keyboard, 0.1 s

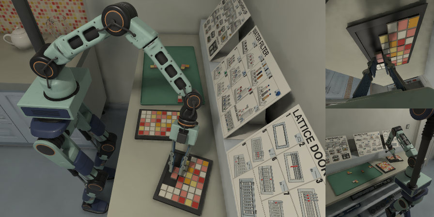R 59 785 427, -17 86 -47, 94 0 -33, 24. Base. Camera 835, 1 73 69, 100 -1 0

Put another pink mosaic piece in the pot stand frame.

> f1 x8
